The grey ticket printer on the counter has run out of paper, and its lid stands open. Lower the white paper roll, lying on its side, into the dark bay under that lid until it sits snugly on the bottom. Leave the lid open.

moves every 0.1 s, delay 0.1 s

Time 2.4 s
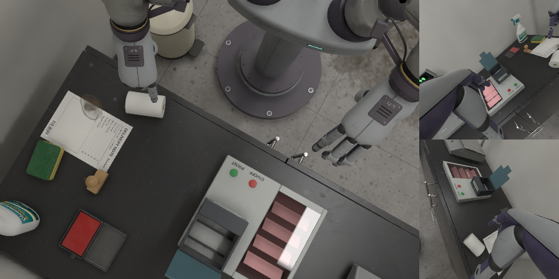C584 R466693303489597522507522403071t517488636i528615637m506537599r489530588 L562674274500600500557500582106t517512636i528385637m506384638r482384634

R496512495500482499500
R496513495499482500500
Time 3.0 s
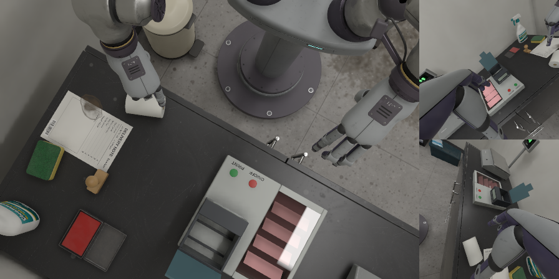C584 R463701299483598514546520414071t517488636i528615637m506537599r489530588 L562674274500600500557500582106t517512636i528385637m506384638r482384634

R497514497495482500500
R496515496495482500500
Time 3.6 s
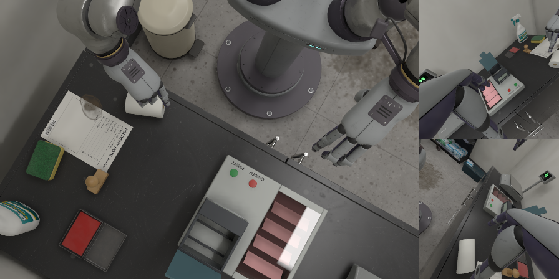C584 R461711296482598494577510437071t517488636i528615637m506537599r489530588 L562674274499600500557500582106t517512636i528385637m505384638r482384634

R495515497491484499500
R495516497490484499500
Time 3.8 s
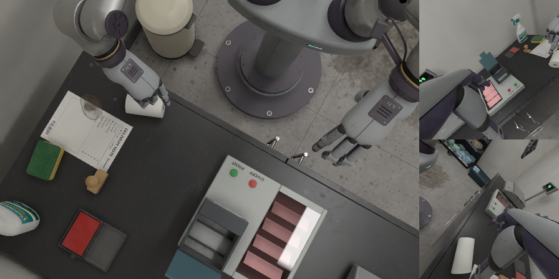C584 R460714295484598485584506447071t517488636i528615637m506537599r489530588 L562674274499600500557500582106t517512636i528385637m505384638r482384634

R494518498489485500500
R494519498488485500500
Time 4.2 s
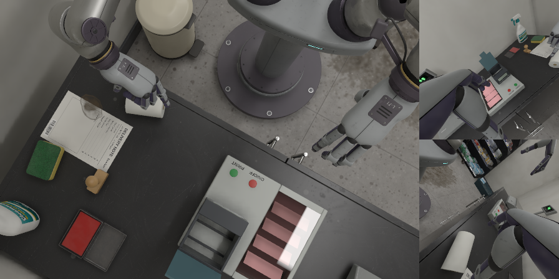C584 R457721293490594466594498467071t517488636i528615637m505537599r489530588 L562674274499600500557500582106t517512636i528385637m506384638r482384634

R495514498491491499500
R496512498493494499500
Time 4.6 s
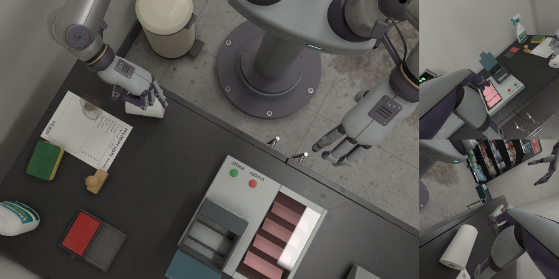C584 R455727292496589455597494478071t517488636i528615637m506537599r489530588 L562674274499600500557500582106t517512636i528385637m505384638r482384634

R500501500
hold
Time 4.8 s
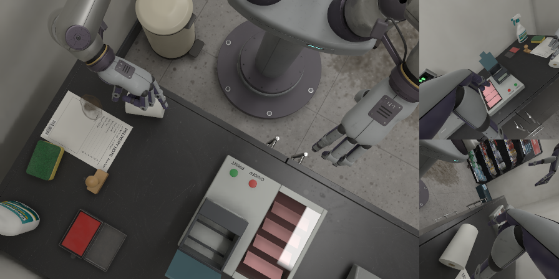C584 R455727292496589454598494479071t517488636i528615637m505537599r489530588 L562674274500600500557500582106t517512636i528385637m505384638r482384634

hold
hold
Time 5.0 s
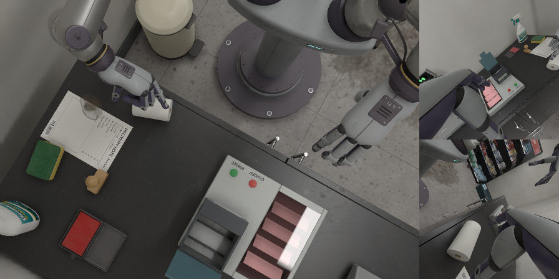C584 R455728292495589454598494479071t517488636i528615637m506537599r489530588 L562674274500600500557500582106t517512636i528385637m506384638r482384634

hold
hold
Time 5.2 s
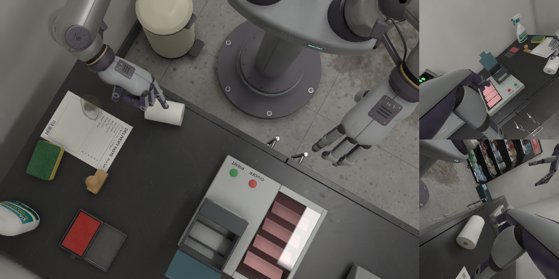C584 R455728292495589454597494479071t517488636i528615637m506537599r489530588 L562674274500600500557500582106t517512636i528385637m506384638r482384634

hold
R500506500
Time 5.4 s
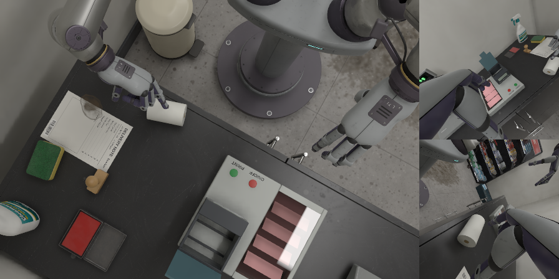C584 R455728292495589454597494479071t517488636i528615637m505537599r489530588 L562674274500600500557500582106t517512636i528385637m505384638r482384634

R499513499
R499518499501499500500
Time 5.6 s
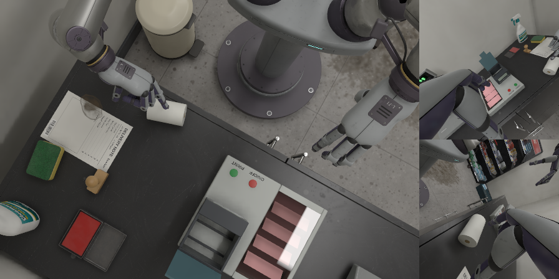C584 R455729292495589454597494479071t517488636i528615637m506537599r489530588 L562674274500600500557500582106t517512636i528385637m506384638r482384634

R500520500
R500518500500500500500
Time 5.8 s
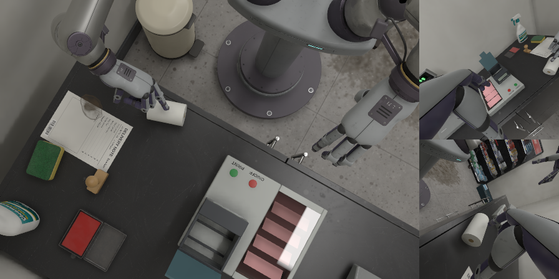C584 R455732292496589455598494479071t517488636i528615637m506537599r489530588 L562674274500600500557500582106t517512636i528385637m505384638r482384634

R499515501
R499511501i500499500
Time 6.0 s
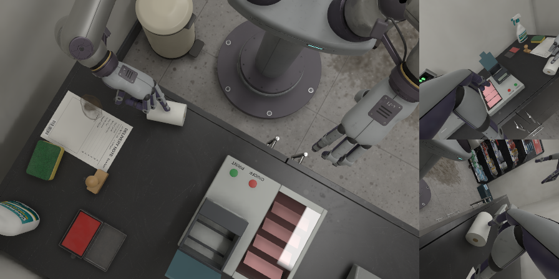C584 R455737292496589454598494479072t517488636i528616637m505537599r489530588 L562674274500600500557500582106t517512636i528385637m506384638r482384634

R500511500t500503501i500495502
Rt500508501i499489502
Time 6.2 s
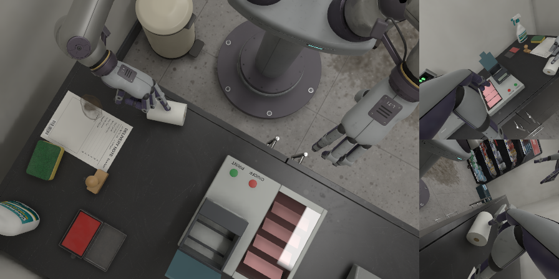C584 R455737292497589454597492479073t517488636i529617636m505537599r489530588 L562674274500600500557500582106t517512636i528385637m505384638r482384634

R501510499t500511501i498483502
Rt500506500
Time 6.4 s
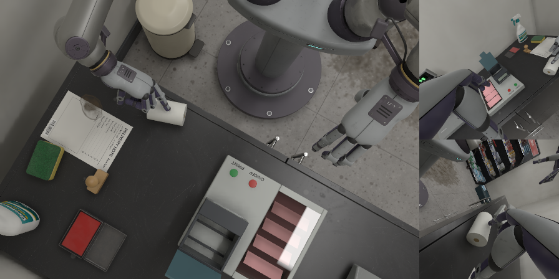C584 R455737292499589454597491479066t517493637i529616637m506537599r489530588 L562674274500600500557500582106t517512636i528385637m505384638r482384634

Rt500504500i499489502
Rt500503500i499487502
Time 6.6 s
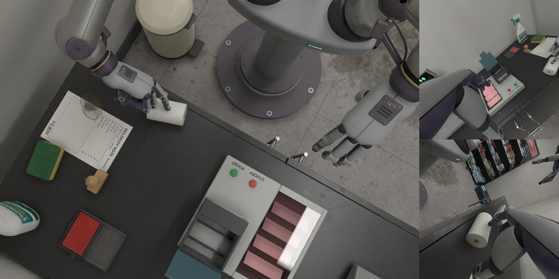C584 R456738292499589454597490479060t517499637i528614636m505537599r489530588 L562674274500600500557500582106t517512636i528385637m506384638r482384634

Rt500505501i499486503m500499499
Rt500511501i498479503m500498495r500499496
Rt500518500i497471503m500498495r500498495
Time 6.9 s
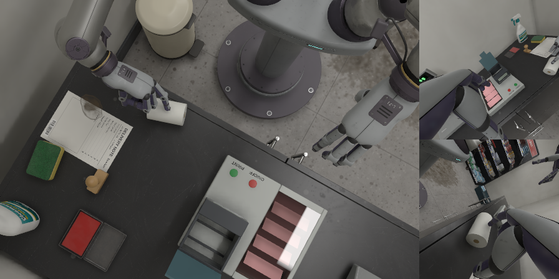C584 R456738292499589454597490479056t517502637i528613636m505536598r489530588 L562674274500600500557500582106t517512636i528385637m505384638r482384634

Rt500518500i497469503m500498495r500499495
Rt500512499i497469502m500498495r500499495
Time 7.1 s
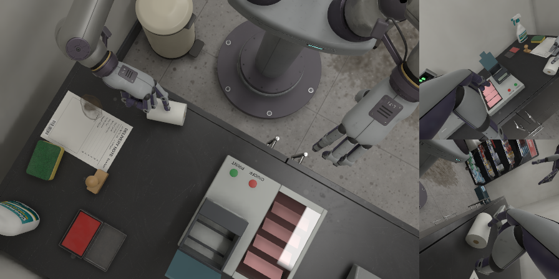C584 R456737292500589454597489479042t517514638i528610637m506535594r489529584 L562674274499600500557500582106t517512636i528385637m505384638r482384634

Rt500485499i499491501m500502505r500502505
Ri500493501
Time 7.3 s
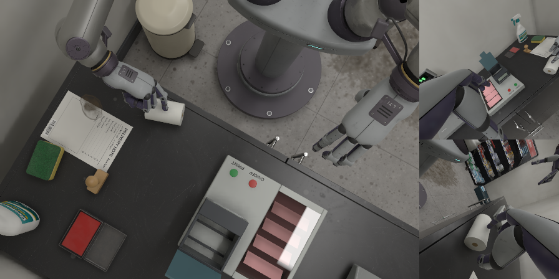C584 R456737292500589454597489479032t517520637i527603638m505533592r489529581 L562674274499600500557500582106t517512636i528385637m505384638r482384634

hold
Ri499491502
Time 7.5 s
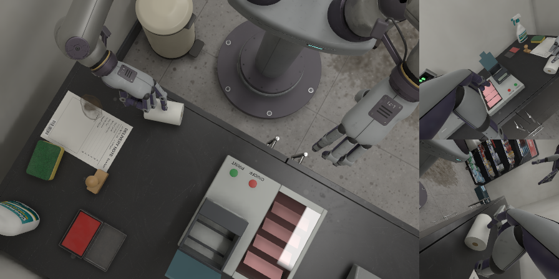C584 R456737292499589454597490479050t517505637i528606637m505536598r489531587 L562674274500600500557500582106t517512636i528385637m505384638r482384634

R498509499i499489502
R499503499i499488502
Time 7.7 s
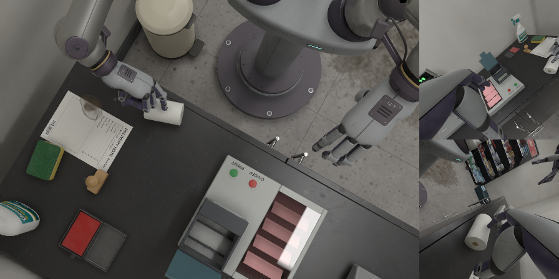C584 R456737292499589454597490479053t517502637i528607637m506536599r489531588 L562674274500600500557500582106t517512636i528385637m506384638r482384634

R501495498t500496500i499490502
R504485496501501505500t500491500i500496502
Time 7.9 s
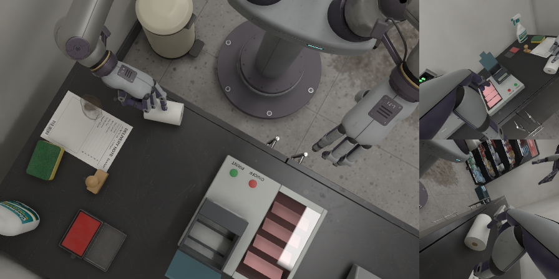C584 R456737292499589454597491479052t517502637i527604638m505536599r489531588 L562674274500600500557500582106t517512636i528385637m505384638r482384634

R509478494501502505500t500487499i501507501
R518483492500503504500i501514499
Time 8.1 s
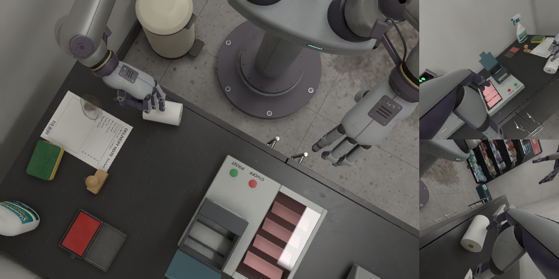C584 R457733291496589455597494478057t517495637i527600640m505536599r489531588 L562674274500600500557500582106t517512636i528385637m506384638r482384634

R524492490500504504500i501511498
R523498491
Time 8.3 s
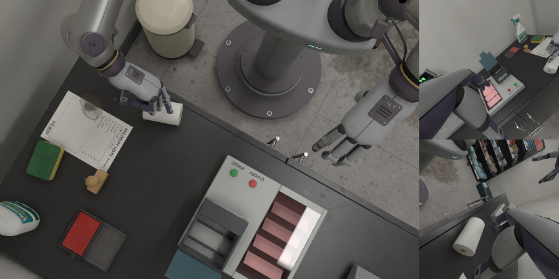C584 R461730289492589455597496476068t517488636i528610639m506536599r489531588 L562674274500600500557500582106t517512636i528385637m505384638r482384634

R517501493500501501500i500503499
R508501496500501501500
